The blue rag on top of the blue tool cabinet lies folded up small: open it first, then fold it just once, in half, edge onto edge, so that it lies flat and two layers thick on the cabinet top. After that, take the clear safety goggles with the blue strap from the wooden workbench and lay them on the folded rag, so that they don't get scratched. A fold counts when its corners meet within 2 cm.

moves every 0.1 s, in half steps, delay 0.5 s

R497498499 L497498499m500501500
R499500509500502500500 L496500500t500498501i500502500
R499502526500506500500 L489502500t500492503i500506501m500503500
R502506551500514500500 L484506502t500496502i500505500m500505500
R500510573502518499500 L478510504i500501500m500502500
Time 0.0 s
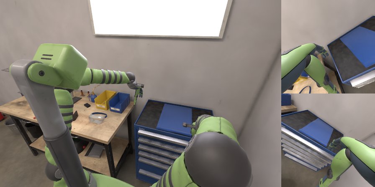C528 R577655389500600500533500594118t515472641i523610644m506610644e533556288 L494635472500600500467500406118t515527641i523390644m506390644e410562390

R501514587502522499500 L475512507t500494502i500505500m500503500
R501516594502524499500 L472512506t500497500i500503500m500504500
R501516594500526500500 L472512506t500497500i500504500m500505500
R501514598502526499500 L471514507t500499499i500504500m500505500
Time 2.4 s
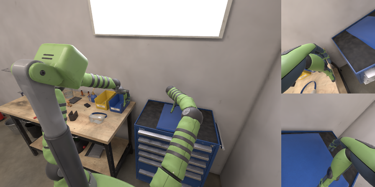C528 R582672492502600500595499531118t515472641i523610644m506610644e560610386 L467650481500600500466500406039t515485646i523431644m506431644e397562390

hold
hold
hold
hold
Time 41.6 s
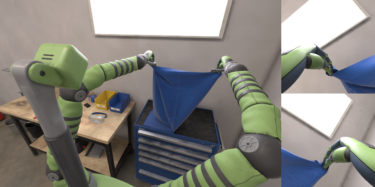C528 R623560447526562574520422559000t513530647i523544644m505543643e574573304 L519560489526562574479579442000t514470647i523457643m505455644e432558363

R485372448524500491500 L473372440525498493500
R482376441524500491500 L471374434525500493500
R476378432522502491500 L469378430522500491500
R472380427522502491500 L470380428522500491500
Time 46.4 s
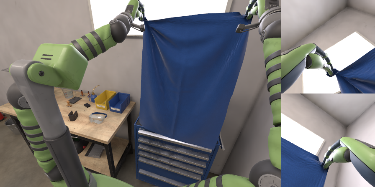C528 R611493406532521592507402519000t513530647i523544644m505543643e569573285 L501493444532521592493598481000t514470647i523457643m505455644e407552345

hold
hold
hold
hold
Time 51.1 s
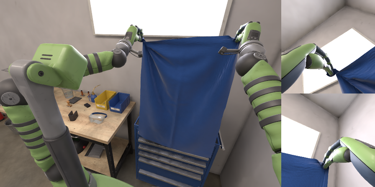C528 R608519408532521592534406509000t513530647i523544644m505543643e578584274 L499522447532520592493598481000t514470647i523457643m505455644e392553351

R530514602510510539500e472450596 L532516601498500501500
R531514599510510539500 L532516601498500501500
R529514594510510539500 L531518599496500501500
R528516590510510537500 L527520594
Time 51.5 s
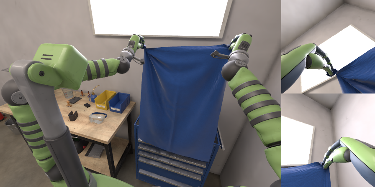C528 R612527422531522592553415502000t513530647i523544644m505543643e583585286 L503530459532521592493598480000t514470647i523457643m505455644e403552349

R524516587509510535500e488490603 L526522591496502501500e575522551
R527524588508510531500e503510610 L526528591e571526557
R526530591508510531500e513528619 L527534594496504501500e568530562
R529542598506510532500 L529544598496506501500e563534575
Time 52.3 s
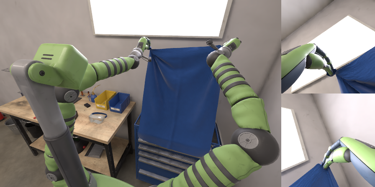C528 R623534453532525592582444487000t513531647i523544644m505543643e579578319 L514538491532525591491597476000t514470647i523457643m505455644e430557362

R524592591502508523500 L525590593494508502500e503546610
R524600587501508519500 L522598586494508502500e498550608
R523604583500506517500 L522604581494508502500e500556603
R524608579499504513500 L521608578494506502500e501560598
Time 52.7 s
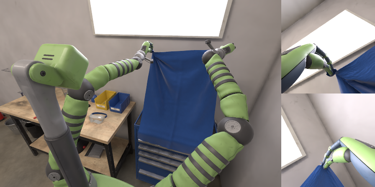C528 R629544470531529590590460482000t513531647i523544644m505543643e581586340 L520548508535529589489596473000t514470647i523457643m505455644e438564376

R522612575498504511500 L520610576493506503500e506566594
R521616571497502508500 L519612572493506503500e504568590
R519618566496502506500 L517616568491506504500e507572585
R517620562 L518620564489506504500e505574581
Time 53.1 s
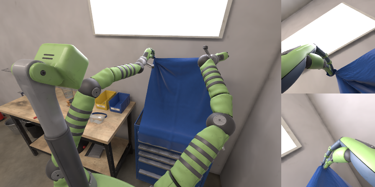C528 R634560485531532589593471478000t513531647i524544644m505543643e580595356 L525564523538533586487595470000t514470647i523457643m505455644e439571393

R517622556496500501500 L516622558489506504500
R513626551 L513626551489504504500
R511630541 L510628543489502506500
R507634525500496500500e530564501 L508630527486498508500
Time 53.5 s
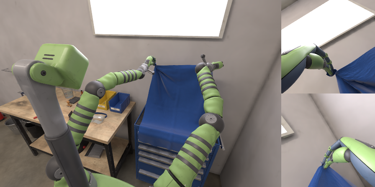C528 R638579497531535588594476477000t513531647i524544644m505543643e579604366 L529582535540537584484593467000t514470647i523457643m505455644e439581407

R502636506501492502500e550560479 L504630509482494509500
R495634481503488501500e570554448 L496628484478490509500
R489630459505484502500 L490622463474486510500e528494479
R481622439505480502500 L480612441472482511500e528474461
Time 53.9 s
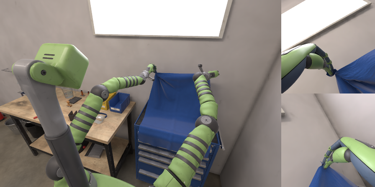C528 R641599506530537588594476478000t513531647i524544644m505543643e580614372 L532603544541544580480590461000t514470647i523457643m505455644e441592417

R476614421506476504500e584544389 L474602426470478511500
R473600406506474504500e580542378 L468590411469472509500
R468588394506472504500e573542365 L466580399469468509500m500511494
R468572399506472504500e561546374 L466566404472470506500
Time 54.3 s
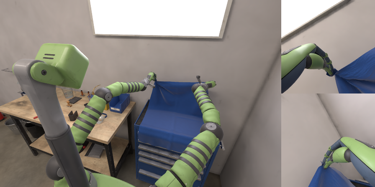C528 R641621505526536590596477482000t513531647i524544644m505543643e590622365 L532625543535554576478584451000t514470647i523457643m505455644e444595418

R473558412505476502500e549560394 L468554416477472507500t503469495
R474548426505480502500e540582414 L471544430478476504500
R477542438503482503500e534628425 L476538436482478505500
R481536443503486503500e522676445 L481532443484482502500i495515492m499512494e515488471
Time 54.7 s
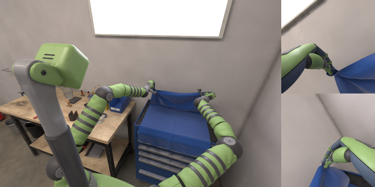C528 R637639492513533593598479494000t513531647i524544644m505543644e603628346 L527641530522568570482574435000t514469647i523457643m506455644e448588409

R486528447503488501500e511676455 L483528451486484503500
R490522452504490500500e501640463 L484522457487486501500
R491522454504490500500e499588458 L483522460490486502500i500516491
R487524456503492501500e500552455 L483522460489486500500
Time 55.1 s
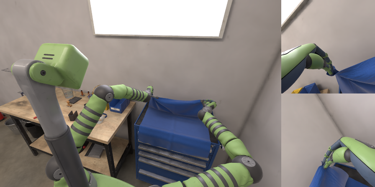C528 R632648480501531595598480505000t513531647i524544644m505543644e610640330 L522650518511576564490565424000t514469646i523457643m507454644e450583401

R483532444503488503500e500546438 L480528448487482501500
R475546424503484503500e496560416 L475540428480474499500t506469496
R472560404506480504500e491566392 L467552408476466498500i496514492m498514492
R468566392506478504500e482578379 L465558396473462497500t506469495
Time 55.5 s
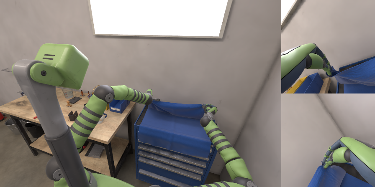C528 R630653472495530595598481511000t513531647i524544644m505543644e611664322 L520655510505581559496559419000t510469646i518457643m507454645e452581398

R466566389506478504500e469592384 L462560395473460497500i496515492
R464564389504478505500e456604389 L460560395473460495500
R464562389503478503500e445606395 L460558395473458495500t506469496
R465558391503478503500e444582393 L458556396474458493500m500515493
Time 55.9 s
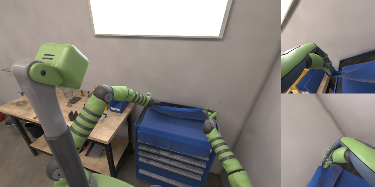C528 R626660461487528595597482518000t513531647i524544644m505543644e611673310 L516661500499586552506551415000t511468646i522459642m507453646e452580395

R466556393503480503500e453542387 L461552397476458492500
R468554394504480505500 L460550400477458490500
R469552396504482505500 L461546403477458490500
R471548400504482505500 L463542407479460489500t505469495i496516491
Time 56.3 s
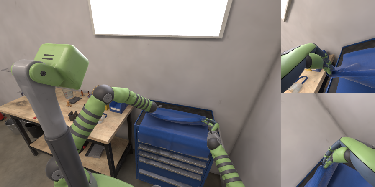C528 R621671443476525594594484529000t513531647i524544644m505544644e605688292 L510671482491592537527538412000t511468646i522458643m506453645e453579392

R472542414503484503500 L467536418481466490500
R479532433501486502500 L473528435485472493500
R484520457 L480518458490482495500
R491510476 L488510479
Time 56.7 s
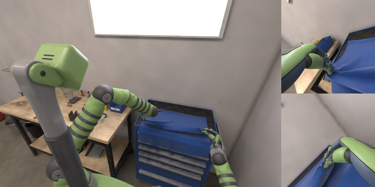C528 R615680426465522591591485538000t513531647i524544644m505544644e597694273 L503680465489597522549525416000t512467646i522458643m508453646e453578390

L493504492497496499500
L497500497
hold
hold
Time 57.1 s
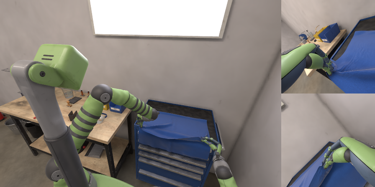C528 R611686414458521589588486545000t513531647i524544644m505544644e593688260 L499686453491599512563515424000t511468646i521458643m508453646e452577390

hold
hold
R500496500 L499498498
hold
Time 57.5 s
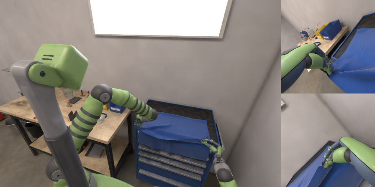C528 R611687413458521588588486546000t513531647i524544644m505544644e593686259 L499686452491599511565514425000t511468646i521458643m508453646e452577390

hold
hold
hold
hold
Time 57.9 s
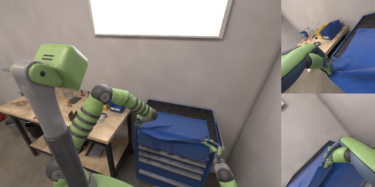C528 R611687413458521588588486546000t513531647i524544644m505544644e593686259 L499686452491599511565514425000t511468646i521458643m508453646e452577390

hold
hold
hold
hold
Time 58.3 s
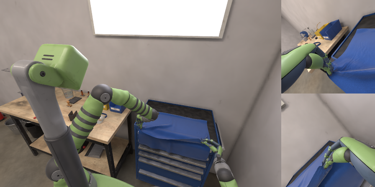C528 R611687413457521588588486546000t513531647i524544644m505544644e593686259 L499686452491599511565514425000t511468646i521458643m508453646e452577390

hold
hold
L497500499e515500484
Le528498461
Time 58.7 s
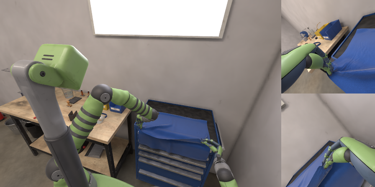C528 R611687413458521588588486546000t513531647i524544644m505544644e593686259 L499686452491599511565514425000t511468646i521458643m508453646e452577390

Le542498441
Le547500433
Le550504430
Le552510429
Le552514429
Le552520429
Le550524430
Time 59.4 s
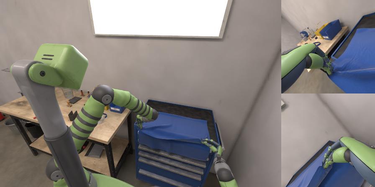C528 R611687413458521588588486546000t513531647i524544644m505544644e593686259 L499687452491599510565514425000t511468646i521458643m508453646e457577383

Le551528431
Le550532434
Le551536436
Le549540438
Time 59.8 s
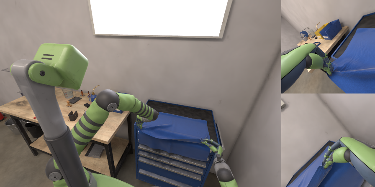C528 R611687413458521588588486546000t513531647i524544644m505544644e593686259 L499687452491599510565514425000t511468646i521458643m508453646e465578371

Le548544441
Le546548442
Le545552444
Le544554447
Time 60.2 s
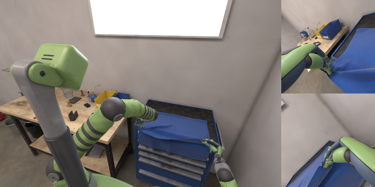C528 R611686413458521588588486546000t513531647i524544644m505544644e593686259 L499687452491599510565514425000t511468646i521458643m508453646e473583360

Le543556449
Le542560454
Le541564455
Le538568458
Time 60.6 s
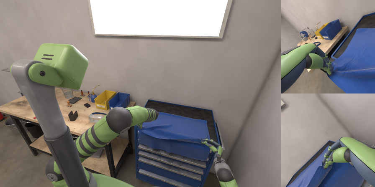C528 R611687413458521588588486546000t513531647i524544644m505544644e593686259 L499687452491599510565514425000t511468646i521458643m508453646e480590351

Le536572461
Le536576465
Le535578468
Le534582470
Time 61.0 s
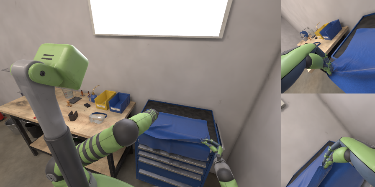C528 R611686413458521588588486546000t513531647i524544644m505544644e593686259 L499687452491599510565514425000t511468646i521458643m508453646e486599343

L497498499e531584473
R499494503 L500492504503502501500e525576482
R503482514500502500500 L505482513503506503500e516552492
R508464531500506500500e517502532 L513466529508514505500
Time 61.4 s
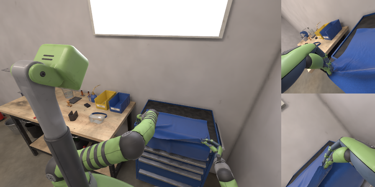C528 R611687413458521588588486546000t513531647i524544644m505544644e593686259 L499687452491599510565514425000t511468646i521458643m508453646e492610337

R515442552499508498500e527504554 L522448547514522508500
R522424569497512497500e537502574 L529432564517530511500
R526412580497514497500e541502591 L533420575522536513500
R526406586496516495500e544496603 L535416581524538512500
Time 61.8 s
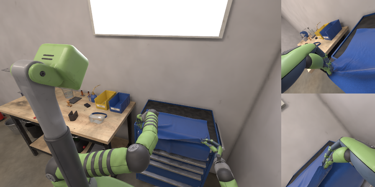C528 R611686413458521588588486546000t513531647i524544644m505544644e594686260 L499686453491599511564514425000t511468646i521458643m508453646e496622334

R528404590496518495500e543488608 L536414583526538512500
R526406591496520495500e541480613 L534416583528538511500
R527408593496522495500e537474619 L534418583530538510500
R525410593498522494500e532468618 L533420586533536507500
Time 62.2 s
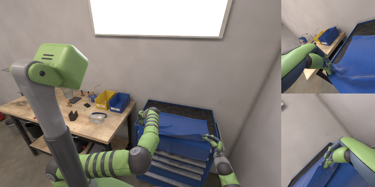C528 R614678422462522590590486542000t513531647i524544644m505544644e599686270 L503678461488597519554522419000t511468646i521459643m508453646e497622337

R525412593498522494500 L531422587533536507500
R523414594496522495500 L531424587534536504500
R523416594496522495500 L529426587534536504500
R524414596496522495500 L529426587533536502500
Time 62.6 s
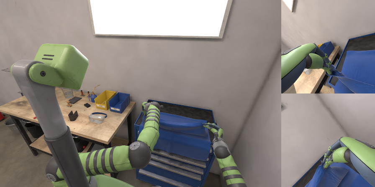C528 R620663437471525592593485534000t513531647i524544644m505544644e606683288 L509664475487593535534537413000t510468646i521459643m508453646e496620341

R525414595498522494500 L527426588533534502500
R525414595498520494500 L528424590534536500500
R525414595500520494500 L526424591533536498500
R525416595500518496500 L524422591533536496500
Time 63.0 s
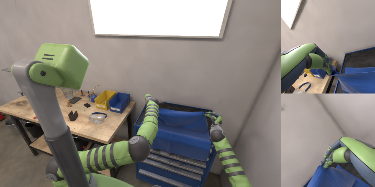C528 R625650452482528594596483523000t513531647i524544644m505543644e610676307 L515652490493585552515553416000t510468646i521459643m508453646e496617348

R525416595502516495500 L523424590531536492500
R525418593502514495500 L523424590531536492500
R527418593504514494500 L523426590531538491500
R524416591504514494500e456420604 L523424590531538491500
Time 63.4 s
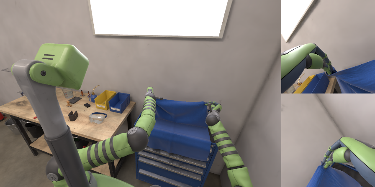C528 R631637468494530595597481512000t513531647i524544644m505543644e611665327 L521640506503574567498567426000t510468646i521460642m508453646e493612358

R523412588504514494500e451400596 L520418587532536490500
R521402578505512496500e446374578 L516408577532532490500
R517392562506510498500e441364565 L513400562530528489500
R514382542507506497500e442374550 L509392546527522487500
